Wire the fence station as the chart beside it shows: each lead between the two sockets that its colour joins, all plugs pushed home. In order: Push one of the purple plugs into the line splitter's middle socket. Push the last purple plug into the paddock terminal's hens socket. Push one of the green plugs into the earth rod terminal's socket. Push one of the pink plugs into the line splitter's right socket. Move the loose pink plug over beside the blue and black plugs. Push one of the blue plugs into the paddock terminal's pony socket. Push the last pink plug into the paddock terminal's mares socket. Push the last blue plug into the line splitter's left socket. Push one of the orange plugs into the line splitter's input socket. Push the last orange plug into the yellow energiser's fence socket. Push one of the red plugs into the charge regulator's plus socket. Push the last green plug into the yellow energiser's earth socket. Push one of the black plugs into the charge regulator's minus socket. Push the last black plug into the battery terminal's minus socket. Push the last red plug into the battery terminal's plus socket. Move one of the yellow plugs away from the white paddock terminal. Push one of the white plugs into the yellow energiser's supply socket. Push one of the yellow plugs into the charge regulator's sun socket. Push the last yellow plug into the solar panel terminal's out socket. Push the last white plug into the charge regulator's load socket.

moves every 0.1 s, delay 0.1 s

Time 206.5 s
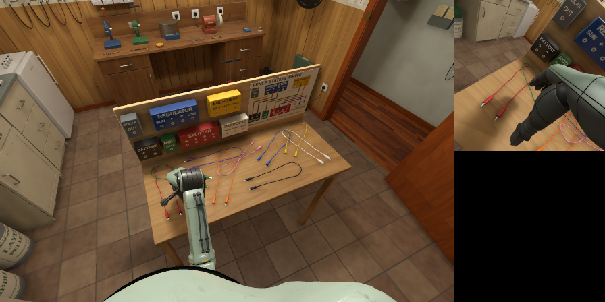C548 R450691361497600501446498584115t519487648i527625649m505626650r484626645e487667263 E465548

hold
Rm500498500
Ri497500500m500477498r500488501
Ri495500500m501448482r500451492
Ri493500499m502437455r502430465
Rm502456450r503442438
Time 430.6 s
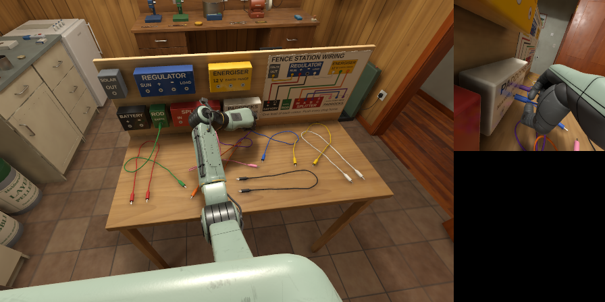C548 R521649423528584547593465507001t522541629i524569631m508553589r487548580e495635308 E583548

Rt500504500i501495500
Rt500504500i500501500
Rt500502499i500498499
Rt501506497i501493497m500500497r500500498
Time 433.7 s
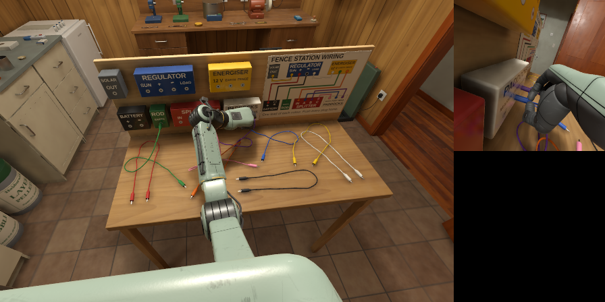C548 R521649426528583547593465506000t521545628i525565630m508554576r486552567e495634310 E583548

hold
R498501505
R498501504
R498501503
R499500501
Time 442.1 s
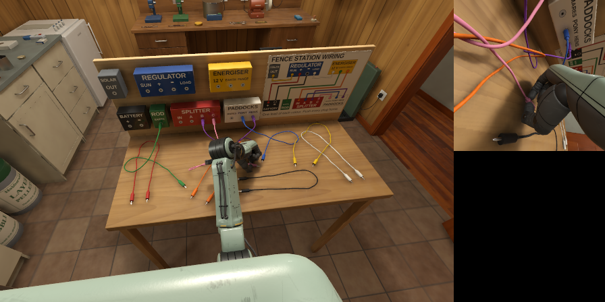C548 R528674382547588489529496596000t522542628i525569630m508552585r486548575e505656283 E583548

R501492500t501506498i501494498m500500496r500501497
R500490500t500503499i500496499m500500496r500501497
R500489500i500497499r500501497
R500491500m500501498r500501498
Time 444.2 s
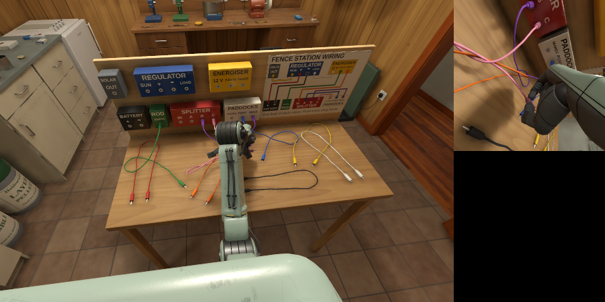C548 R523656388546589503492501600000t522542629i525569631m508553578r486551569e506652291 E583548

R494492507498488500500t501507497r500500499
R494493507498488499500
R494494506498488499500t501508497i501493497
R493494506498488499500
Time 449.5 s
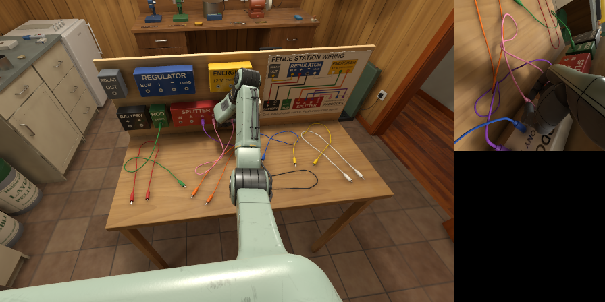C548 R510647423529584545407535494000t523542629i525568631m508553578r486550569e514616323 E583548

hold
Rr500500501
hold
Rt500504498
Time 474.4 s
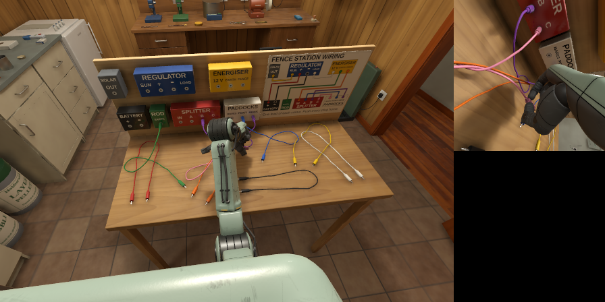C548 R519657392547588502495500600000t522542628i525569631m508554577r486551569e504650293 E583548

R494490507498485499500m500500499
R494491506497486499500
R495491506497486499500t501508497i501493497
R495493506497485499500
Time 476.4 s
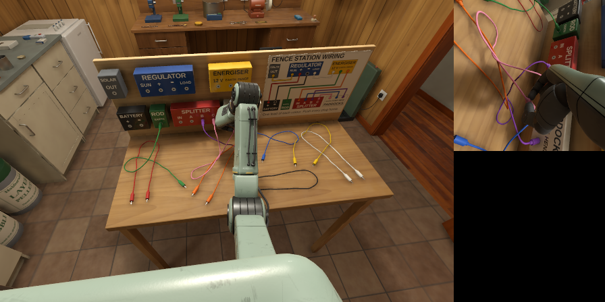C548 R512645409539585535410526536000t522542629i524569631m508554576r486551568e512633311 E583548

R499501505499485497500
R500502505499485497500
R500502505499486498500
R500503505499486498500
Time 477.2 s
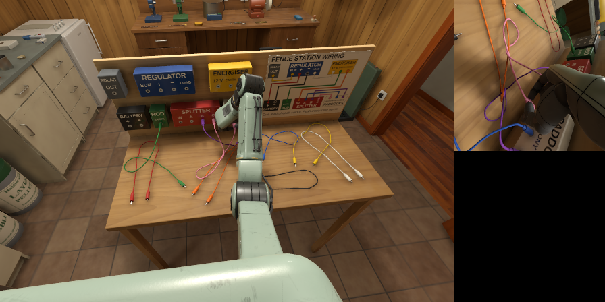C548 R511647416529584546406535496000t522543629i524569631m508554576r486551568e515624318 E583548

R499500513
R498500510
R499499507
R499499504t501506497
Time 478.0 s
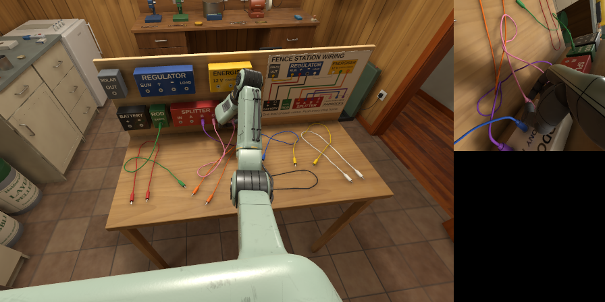C548 R511647422528584546407535492000t522542629i525569631m508554576r486551568e515617322 E583548

Rr500499502
R499500500501500500500
R497501501
R497501501
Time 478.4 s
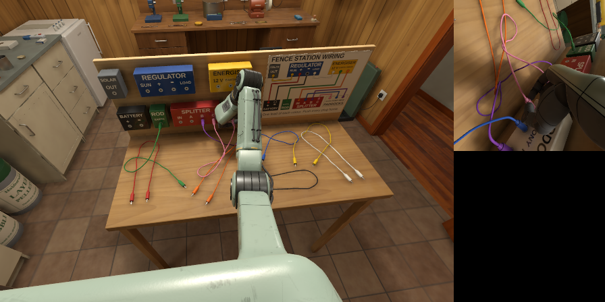C548 R510647422528584547407535493000t522542629i525569631m508554578r486550570e514618322 E583548

R498500501
R499500501
R500500502
hold
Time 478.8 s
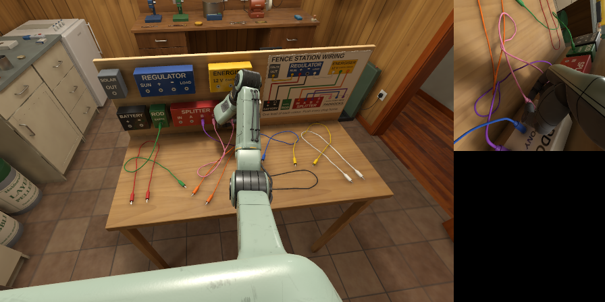C548 R510647423528584547407535493000t522542629i525569631m508554578r486550570e514618322 E583548

R500500501
R499500501
R499499501
hold
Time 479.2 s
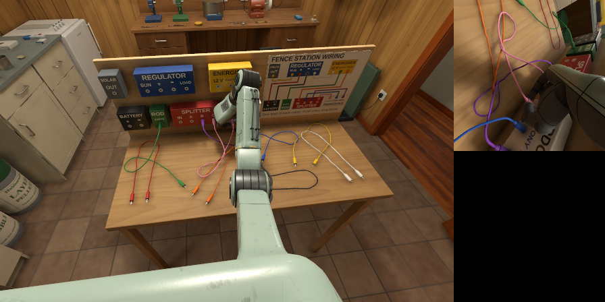C548 R509647423528584547407535493000t522542629i525569631m508554578r486550570e514617323 E583548

hold
hold
Rt500506498i500496498
Ri501495497m500500499r500501499
Rr500501498
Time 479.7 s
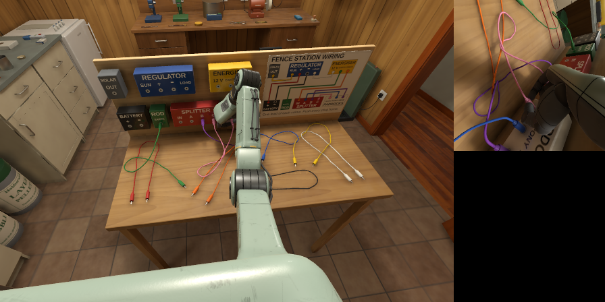C548 R509647423528584547407535493000t522542629i524569631m508554578r486550570e514617323 E583548

Rm500500498
hold
R500500500
Rt500506497
R500500501
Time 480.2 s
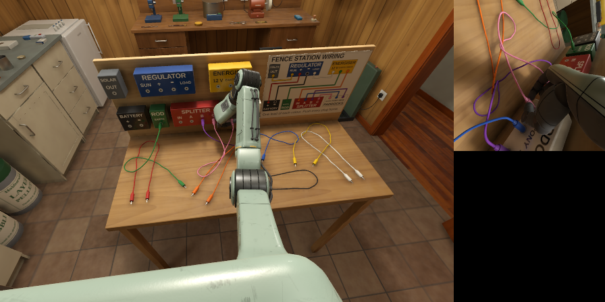C548 R509647423528584547407535493000t523542629i525569631m508554576r486551568e514617323 E583548

hold
R500500502t500507497
R500501503t500508496i501493496
Rt500509496i501492496
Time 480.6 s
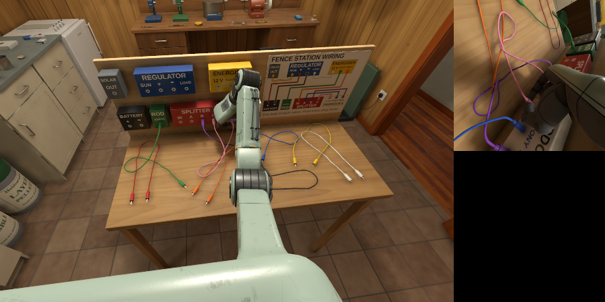C548 R510647424528584547407535493000t523542629i525569631m508554576r486551568e514616323 E583548

R500501502t500510495i501491495
R500500502t501512494i502490495
R500500503i502489494
hold
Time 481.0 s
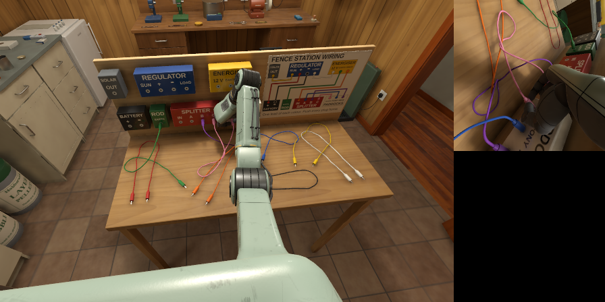C548 R510647424528584547407535493000t523542629i524569630m508554576r486551568e514616323 E583548

hold
Rt501510495i502492496
Rt500503499i500497499
Rt500499500i500501500
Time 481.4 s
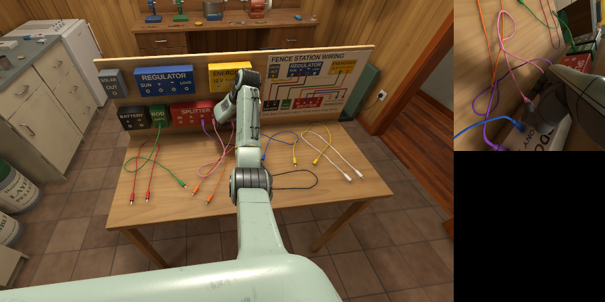C548 R509647425528584547407535493000t523542629i525568630m508554576r486551568e514616324 E583548

hold
Rt500499500
Rt500498500i500502500
Rt500496500i500503500
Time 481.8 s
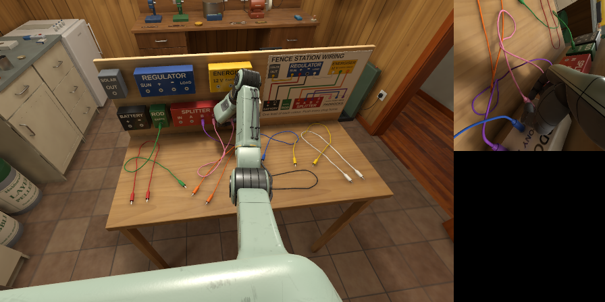C548 R509647425528583548407536492001t523541629i525569630m508554576r486551568e514616323 E583548

Rt500494500i499506500m500499504r500498503
Rt499497500i499505500m500498508r500499506
Rm500498509r501496508
Rm500500508r500499511
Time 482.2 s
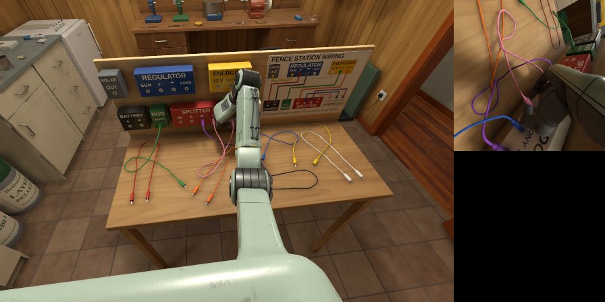C548 R510647425528583548407536492008t523536629i524575630m508552582r486549571e514616324 E583548

Rm500501505r500500510
R499503502499501500500m500500503r500502510
R498504502502499500500m500500502r500502508
R497504502505497500500r500503507
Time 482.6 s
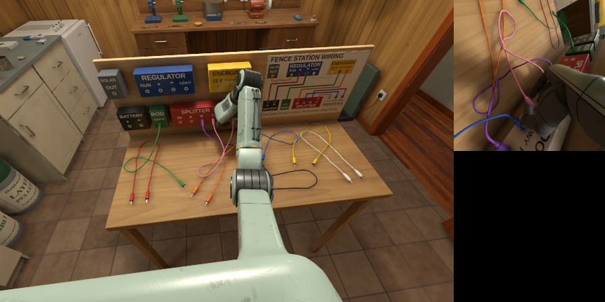C548 R510647425527583550406535493008t522536629i524576630m508552589r487547581e514617323 E583548

R497504502507497499500m500501501r500502505
R496504501508497499500
R496503500508496499500
R498503500508496499500
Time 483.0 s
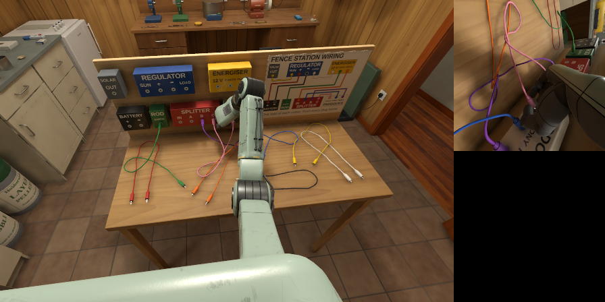C548 R510648426523576561407535492009t522536629i524576630m508552590r487548586e515624319 E583548

R501503499508496500500r499501501
R502502499507497501500r500500494
R502501499505498500500
Rr500499495
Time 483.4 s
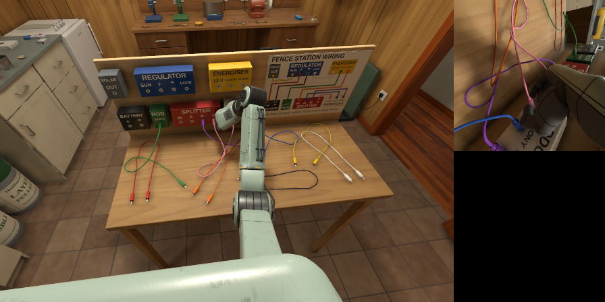C548 R509649426520569570407536491009t522536629i524576630m508553590r487549583e516630314 E583548

R500500500500500500500
Rr500500499
hold
R500499498
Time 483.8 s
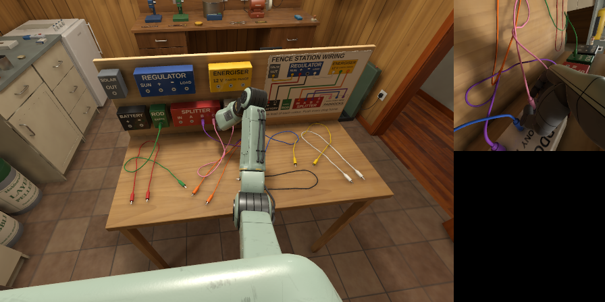C548 R510649426520568570407536491009t522536629i524576630m508553590r487548580e516631313 E583548

R499499497
R499499498
hold
hold
hold
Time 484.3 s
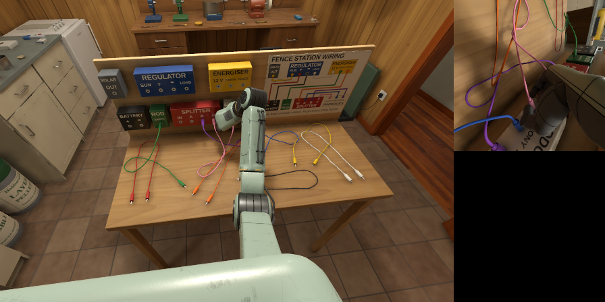C548 R509648425520568570407536491009t522536629i524576630m508553590r487549580e516631313 E583548

Rt500503499i500497500
Rt500505499i501495500
Rt500504500
Ri501495500
Rt500496500i500495500
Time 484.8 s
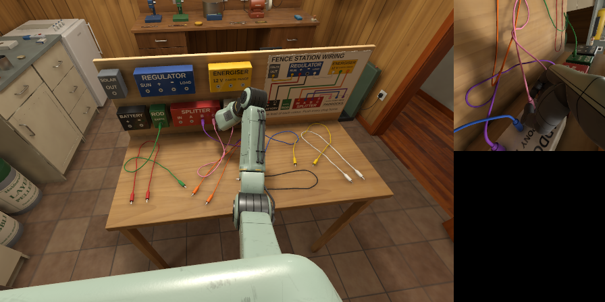C548 R510648425520568570407536491002t522540629i524571630m508553590r487549580e516631313 E583548

Ri500498500
Rt500503498i500498498m500500499r500500499
Rt501509497i501495497m500499496r500500496
Rt501511496i501492496
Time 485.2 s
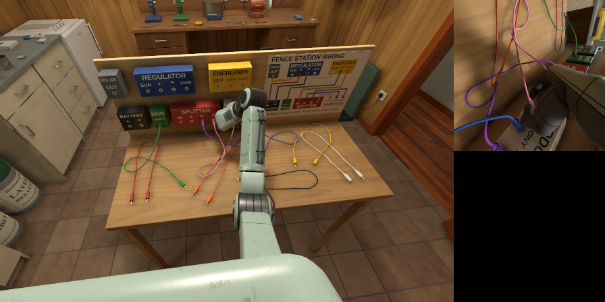C548 R509648425520568570407536491002t522539628i525568630m508553589r487549579e516631313 E583548

Rm500500496r500500496
Rt501509497i502491496m500500496r500500497
Rm500500496r500500497
Rm500500496r500500497
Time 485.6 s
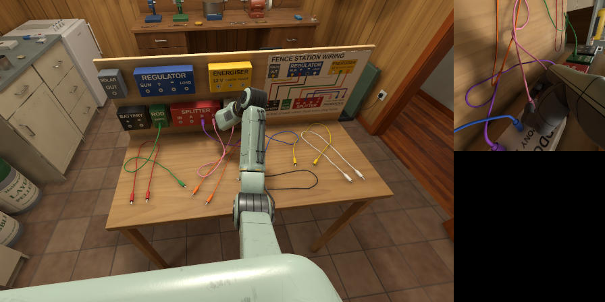C548 R510648425520568570407536491000t522541628i525567630m508552583r487549574e516631313 E583548

Rt501510496m500500496r500501497
hold
Rm500500497r500501497
hold
R500499500t501509496i501491495m500501498r500501498
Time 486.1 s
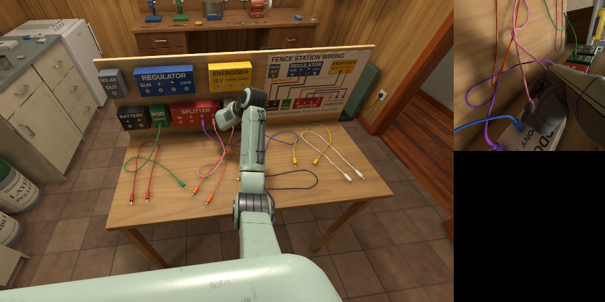C548 R510648425520568570407536491000t522541628i525568630m508552578r487550570e516631313 E583548

R500499501
R500499502m500502499r500502499
R500499503
R499499504
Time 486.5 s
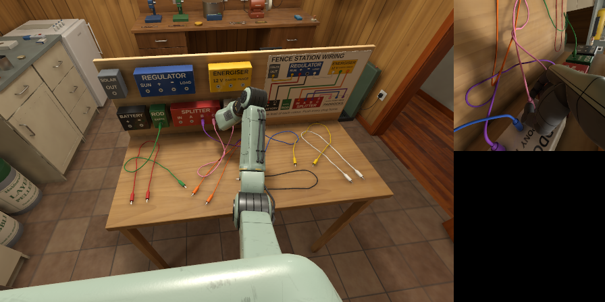C548 R510648426520569570407536491000t522541628i525567630m508554576r487552568e516631313 E583548

R499499504
R500499503
hold
hold
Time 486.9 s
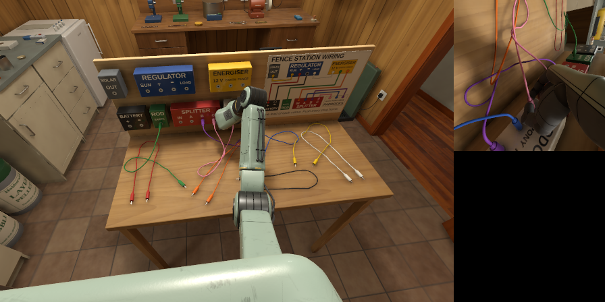C548 R509648426519569570407536491000t523541628i525567630m508554576r487552568e516630314 E583548

R500499502t501511495i502489494
R500498502t502514494i503487493
R500498503t502515493i503486492
R499499504
R499500504
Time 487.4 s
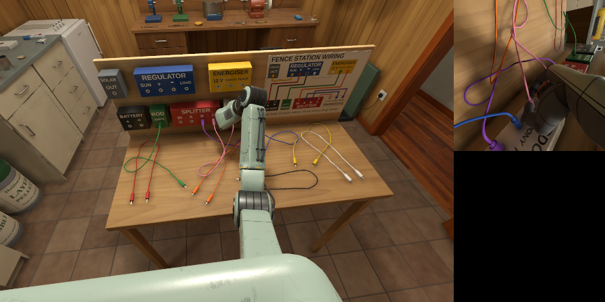C548 R510648427520568570407536491000t523542628i528567630m508554576r487552568e516630314 E583548

R499499505
R499499506
R499499506
R499499507
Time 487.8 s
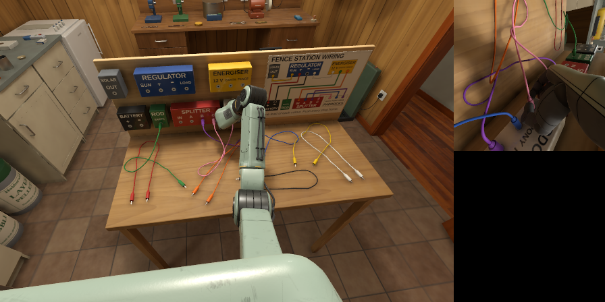C548 R509648428519569570407536491000t523542627i525567630m508554576r487552568e516629315 E583548

R499498508
R499498507
R499499507
R499499508
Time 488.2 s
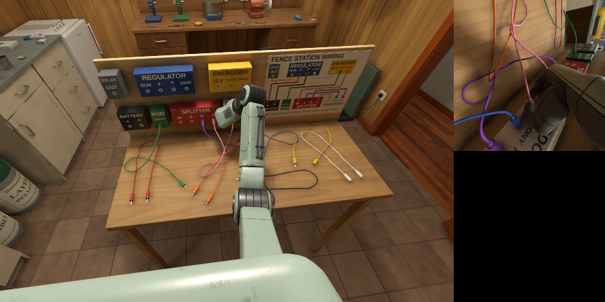C548 R509648428519569570407536490000t523542627i525567630m508554576r487552568e516628316 E583548

hold
R499498508
hold
hold
R499498505
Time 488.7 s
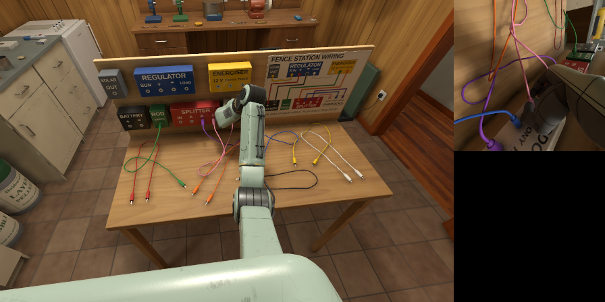C548 R509648429519569570407536490000t524542627i525567630m508554576r487552568e516628316 E583548

R500498503
R500498501
R500499500
R500499499
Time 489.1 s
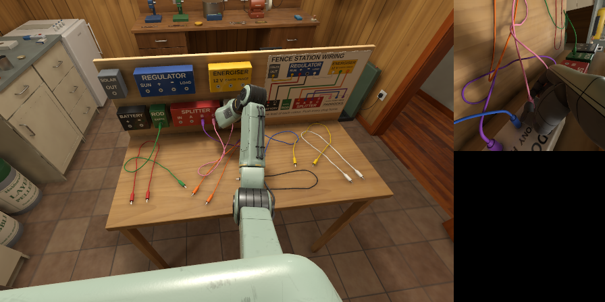C548 R509648428519569570407536491000t524542627i525567630m508554576r487552568e516628315 E583548

R500499498
R500499497t501513494i502488493m500500499
Rt501509496i502492495r499500499
Ri502491495
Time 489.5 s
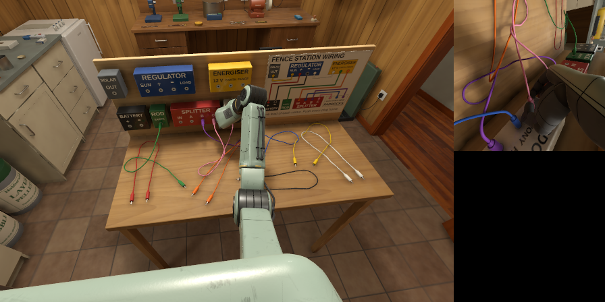C548 R509648428520568570407536491000t523542628i525568630m508554576r487552568e516629314 E583548

Rt501511495i502489494
Rt502513494i502488492
Rt502514493i502486491
Rt502511495i502489494
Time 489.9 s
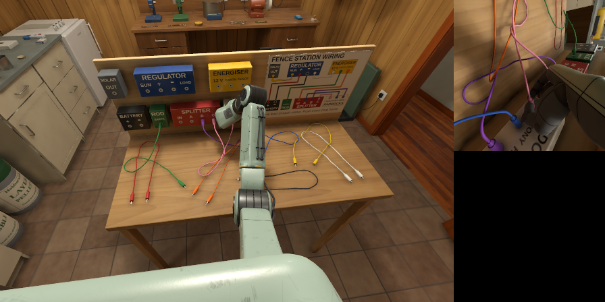C548 R509648428520568570407536491000t522542628i525568631m508554575r486552567e516629314 E583548

R499500498t500504499i497496498
R498500500t500499500i494502500
Rt501499500i498501500
Rt501499500i499501500
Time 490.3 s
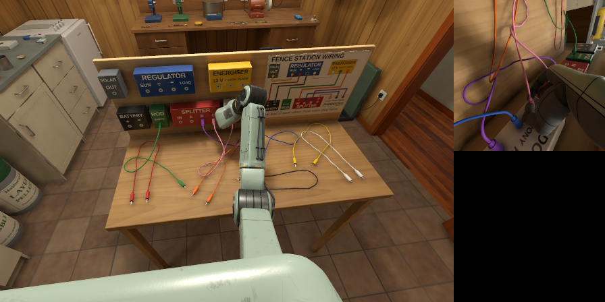C548 R509648428520568570407536491001t521541628i526568631m508554575r486552567e516629315 E583548

Rt500499500i499501500
Rt500497500i499503500
Rt500493501i499508499m500499504r500498504
Rm500498508r500499506
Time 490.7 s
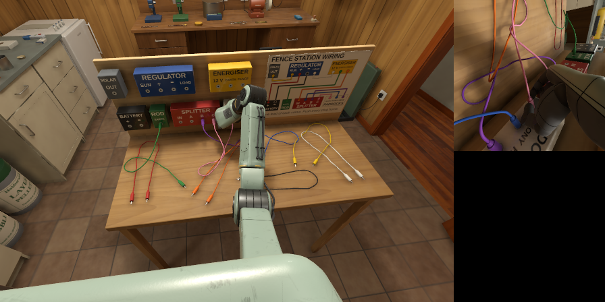C548 R509648428519568570407536491004t522539628i524570631m508554575r486552567e516629315 E583548

Rt500497501m500498509r501499506
Rt500501500i500501500m500499508r501499507
Rt500501500i500501500m500500506r500499506
R499497498r500500503
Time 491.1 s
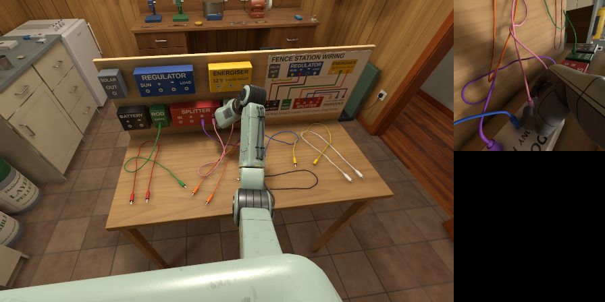C548 R509648428520568570407536491011t522534629i524577630m508552585r487550574e516629315 E583548

R498494496t500499500m500501502r500500503
R496489490r500499503
R497486484499501500500r500499502
R500487477496503502500
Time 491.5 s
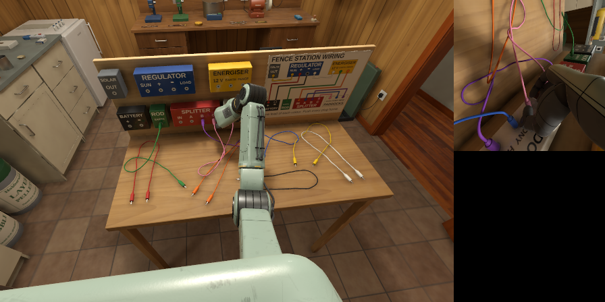C548 R508645426519568570407536491012t522534629i524578630m508553589r486549579e516630314 E583548

R504491473493506505500
R506494474491508506500
R507497477489509506500
R508498480489510507500
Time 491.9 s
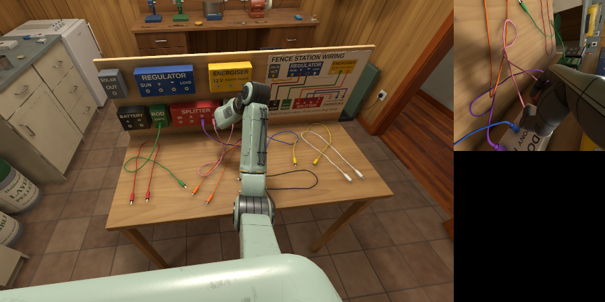C548 R509641414520575563405530495012t522534629i524578630m508553589r486549580e516632312 E583548

R510499482489510507500
R513501485489510507500
R516502487490510507500
R517504488490509507500
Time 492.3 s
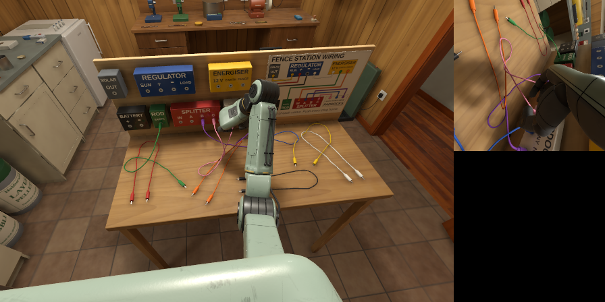C548 R513641405520586547402519506012t522534629i524578630m508553589r486549580e520632312 E583548

R519505489489509506500
R519504490489509506500
R520505491490509507500
R520506493490509507500
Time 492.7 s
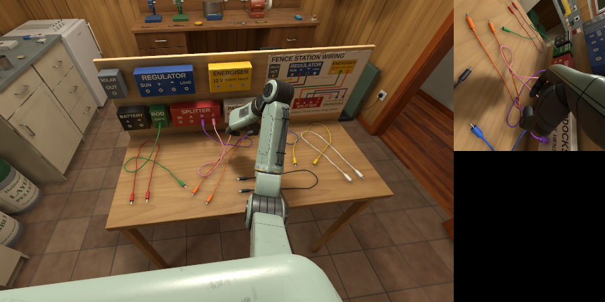C548 R521643398516594530402511518012t522534629i524578630m508553589r486549580e525631312 E583548

R521506494490509507500
R520507495490509507500
R519508495489509506500
R518508497489509506500
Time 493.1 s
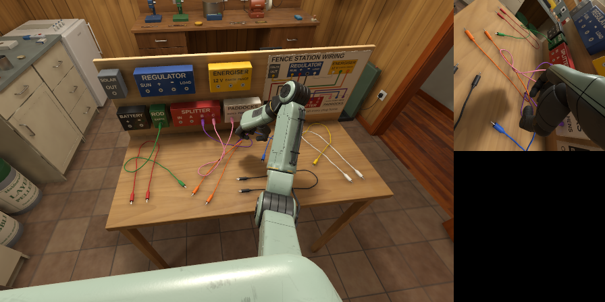C548 R529647394508599514405504530012t522534629i524578630m508553589r486549580e532629312 E583548

R516509499490509507500
R514510500490509507500
R512511501490509506500
R511512503490509506500
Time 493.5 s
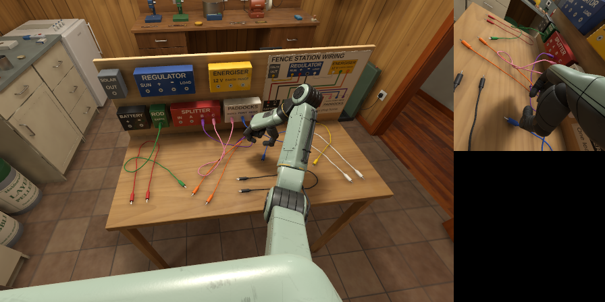C548 R535651392498600497410500543012t522534629i524578630m508553589r486549580e538625313 E583548

R509515503490509507500
R509516503491509507500
R509518502491509506500
R507517502492508505500
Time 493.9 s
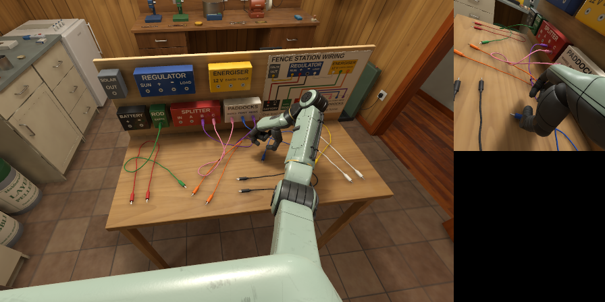C548 R538657392486597482416498555012t522534629i524578630m508553589r486549580e542620315 E583548

R506516502493507505500
R504514502494506504500
R503511501495505503500
R502507500497503502500
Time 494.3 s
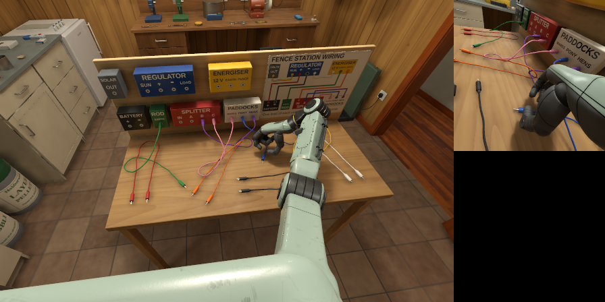C548 R540664392476593473423499564012t522534629i524578630m508553589r486549580e546615316 E583548

R501504500499502501500
hold
hold
hold
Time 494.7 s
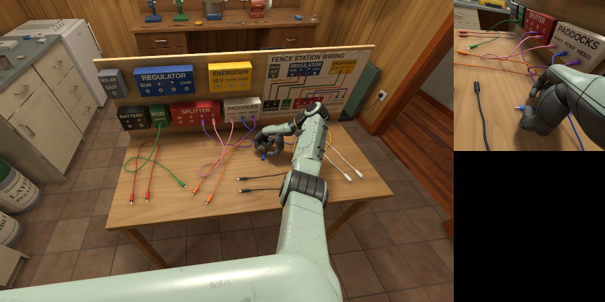C548 R540666392473592471425499567012t522534629i524578630m508553589r486549580e547614317 E583548

R500502500
R500504500
R500508501
R500512501500499500500
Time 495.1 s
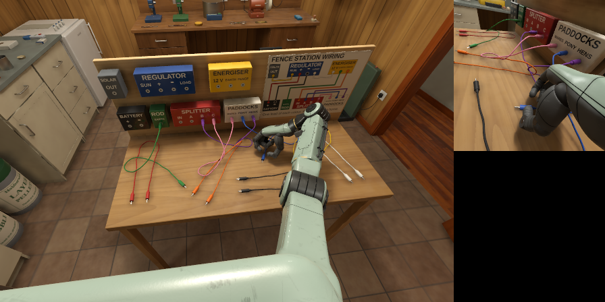C548 R540667392473592471425499567012t522534629i524578630m508553589r486549580e547614317 E583548

R499513500
R499513500500499500500
R500510500
R500505500
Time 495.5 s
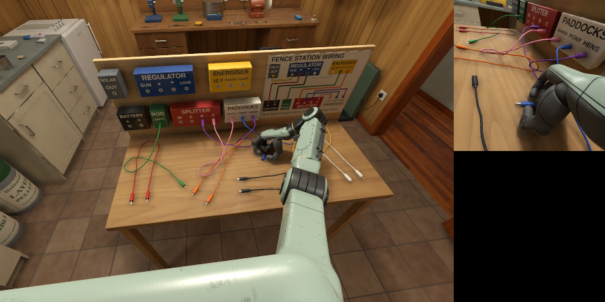C548 R540673392473592470424499565012t522534629i524578630m508553589r486549580e547611318 E583548

R500503500500500500500
hold
hold
Rt500501500i500499500
